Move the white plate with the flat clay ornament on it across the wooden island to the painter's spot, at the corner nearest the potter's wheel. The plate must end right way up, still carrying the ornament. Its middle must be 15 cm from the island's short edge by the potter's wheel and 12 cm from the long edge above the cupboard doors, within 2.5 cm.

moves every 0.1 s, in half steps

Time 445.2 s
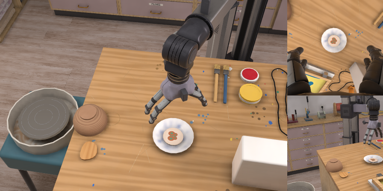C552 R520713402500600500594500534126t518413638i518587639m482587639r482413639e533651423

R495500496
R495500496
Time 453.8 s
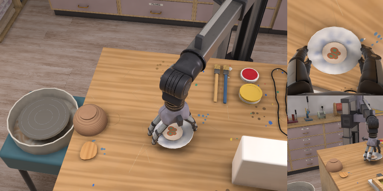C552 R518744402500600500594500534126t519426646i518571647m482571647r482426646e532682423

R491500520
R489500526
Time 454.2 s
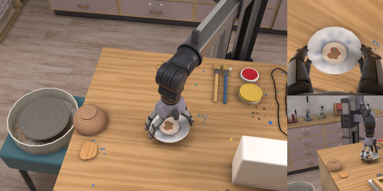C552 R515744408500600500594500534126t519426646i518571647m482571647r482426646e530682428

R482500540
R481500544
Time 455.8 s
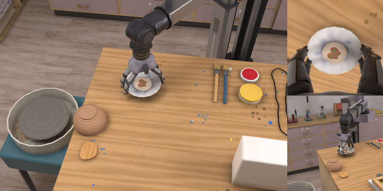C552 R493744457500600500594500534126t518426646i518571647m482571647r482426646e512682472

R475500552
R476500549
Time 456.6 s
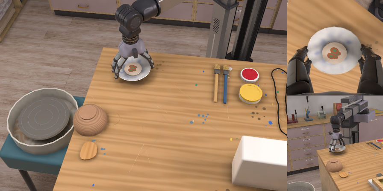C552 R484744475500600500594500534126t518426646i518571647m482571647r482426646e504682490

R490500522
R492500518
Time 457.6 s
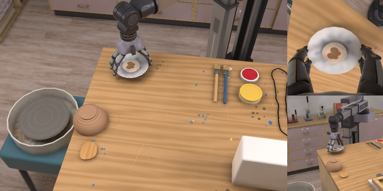C552 R482744479500600500594500534126t518426646i518571647m482571647r482426646e502683494

R500504500
R500506500
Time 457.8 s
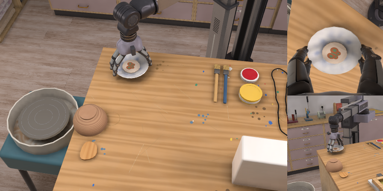C552 R482745479500600500594500534126t518426646i518571647m482571647r482426646e502683494

R500508500
R500508500
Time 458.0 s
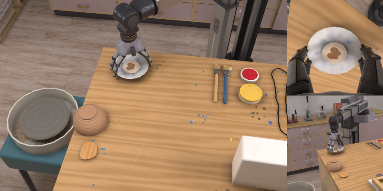C552 R482746479500600500594500534126t518426646i518571647m482571647r482426646e502684494

R500508500e499510502
R500510500e499510502
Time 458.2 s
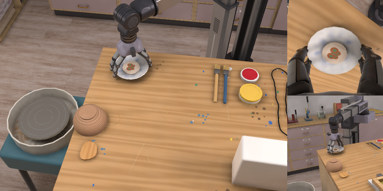C552 R482747479500600500594500534126t518426646i518571647m482571647r482426646e502685494

R502510501e499512502
R502508501e499510502
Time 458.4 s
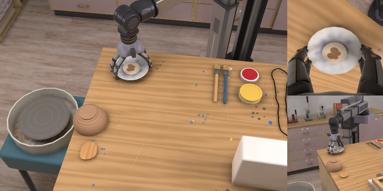C552 R482748479500600500594500534126t518426646i518571647m482571647r482426646e502686494

R500508500e499510502
R500508500t500515505i501480505r501525506e499510502
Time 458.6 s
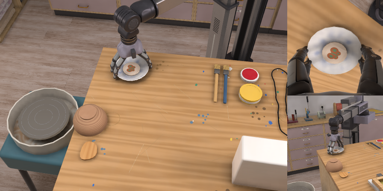C552 R482749479500600500594500534126t518426646i518571647m482571647r482426646e502687494

R500508500e499508502
R500506500e499508502
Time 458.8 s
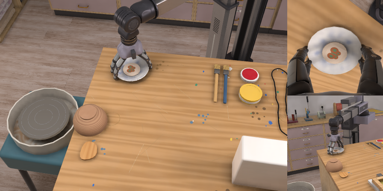C552 R482750479500600500594500534126t519426646i518571647m482571647r482426646e502688494

R500504500e499506502
R500502500e499504502
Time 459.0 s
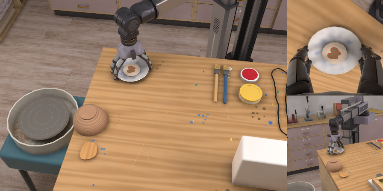C552 R482750479500600500594500534126t519426646i518571647m482571647r482426646e502689494

R500502500e499504502
hold
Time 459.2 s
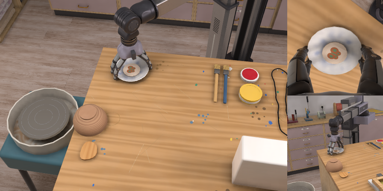C552 R482750479500600500594500534126t519426646i518571647m482572647r482426646e502689494

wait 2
Rt500508502i500489503m500488503r500513504
Rt500501500i500499500m500499500r500501500
Rt500499500i500501500m500501500r500499500
Rt500498500i500501500m500501500r500499500
Rt500498500i500501500m500501500r500499500
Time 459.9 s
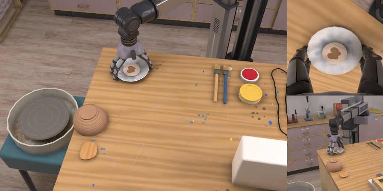C552 R482750479500600500594500534126t519423645i518574646m482575646r482423645e502689494

Rt500498499i500502500m500502500r500498500
Rt500494496i500508496m500508496r500493496
Rt500489492i500513492m500513492r500488492
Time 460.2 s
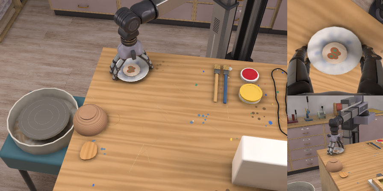C552 R482750479500600500594500534126t519421644i518577646m482577645r482421645e502689494

Rt500485489i500517488m500517489r500485489
Rt500484487i500519487m500519487r500482488
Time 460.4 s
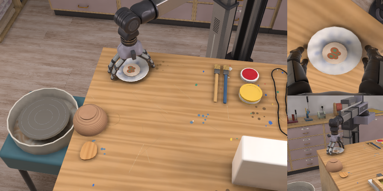C552 R482750479500600500594500534126t519412638i518586640m482586639r482413639e502689494

Rt500487489i500517489m500516489r500485490
hold
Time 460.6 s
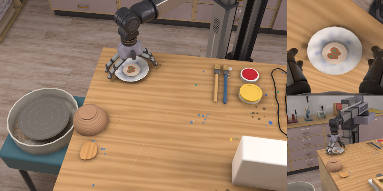C552 R482750479500600500594500534126t519402630i518598632m482598632r482402632e502689494

hold
hold
hold
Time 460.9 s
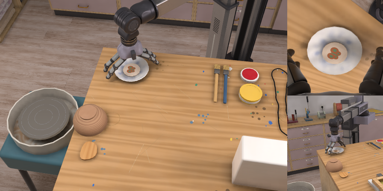C552 R482750479500600500594500534126t519399627i518603629m482601629r482398629e502689494

hold
R500498500
R500490500e499490502
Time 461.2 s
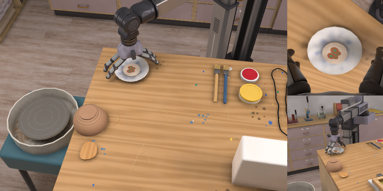C552 R482750479500600500594500534126t519399627i518603629m482601629r482398629e502689494

R500476500e499476502
R500462500e499464502
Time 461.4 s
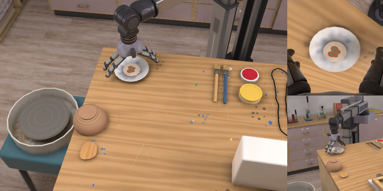C552 R482747479500600500594500534126t519399627i518603629m482601629r482398629e502686494

R500452500e499458502
R500444500e499456502
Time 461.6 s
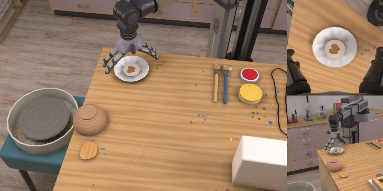C552 R482742479500600500594500534126t519399627i518603629m482601629r482398629e502681494

R500444500e499458502
R500444500e499458502
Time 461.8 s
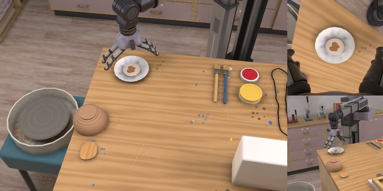C552 R482737479500600500594500534126t519399627i518603629m482601629r482398629e502676494

R500444500e499458502
R500446500e499458502
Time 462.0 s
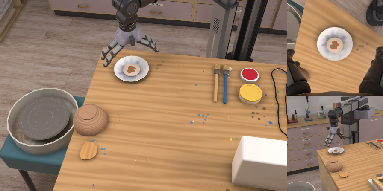C552 R482732479500600500594500534126t519399627i518603629m482601629r482398629e502671494

R500444500e499456502
R500444500e499458502
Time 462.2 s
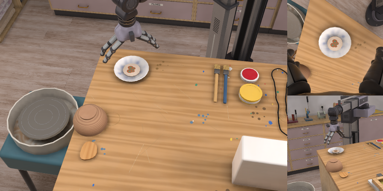C552 R482727479500600500594500534126t519399627i518603629m482601629r482398629e502666494

R500442500e500456500
R500446500e500458500
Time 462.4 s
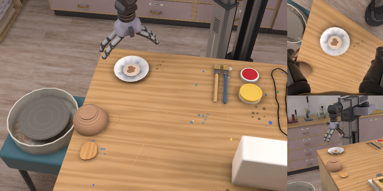C552 R482722479500600500594500534126t519399627i518603629m482601629r482398629e502661494

R500446500e500458500
R500450500e499456502
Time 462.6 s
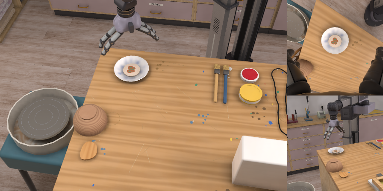C552 R482717479500600500594500534126t519399627i518603629m482601629r482398629e502656494

R500462500e499462502
R500480500e499480502
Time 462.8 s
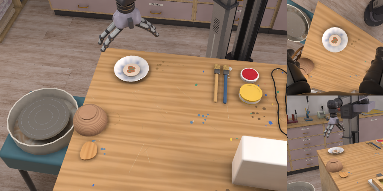C552 R482713479500600500594500534126t519399627i518603629m482601629r482398629e502652494

hold
hold
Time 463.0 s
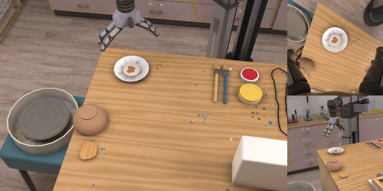C552 R482713479500600500594500534126t519399627i518603629m482601629r482398629e502651494

hold
hold
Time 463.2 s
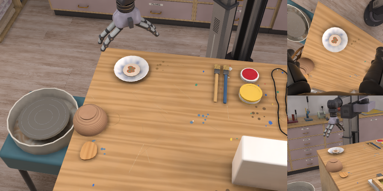C552 R482713479500600500594500534126t519399627i518603629m482601629r482398629e502651494

hold
hold
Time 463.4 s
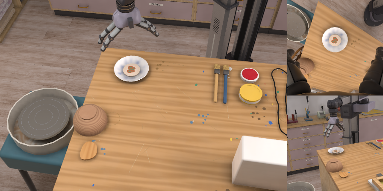C552 R482713479500600500594500534126t519399627i518603629m482601629r482398629e502651494

hold
hold
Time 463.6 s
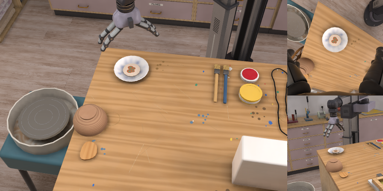C552 R482713479500600500594500534126t519399627i518603629m482601629r482398629e502651494

hold
hold
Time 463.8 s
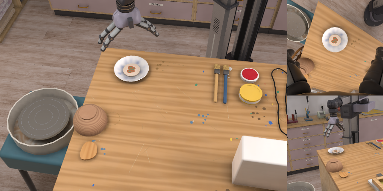C552 R482713479500600500594500534126t519399627i518603629m482601629r482398629e502651494

done
